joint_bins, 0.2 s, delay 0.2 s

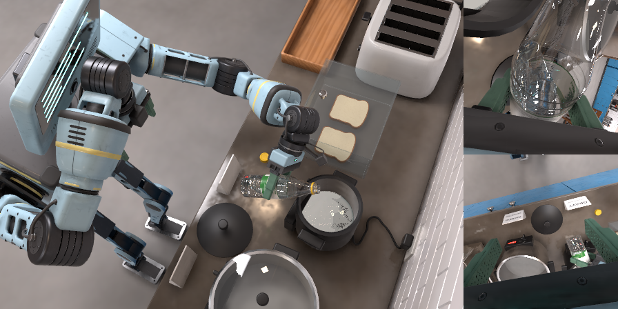R joints 144 8 -67 93 -53 112 -80, 299 10 472, 0 0 -100, 0 100 0, 110. L joints 81 26 -39 75 -86 88 24, 583 106 188, -5 -75 -66, -20 -64 74, 63. Torso joints 452. Camera 781 -331 1367, -26 37 -89, 90 42 -9

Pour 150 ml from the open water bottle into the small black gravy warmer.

128 128 128 128 128 128 128 255 128 128 128 128 128 128 128 124 128
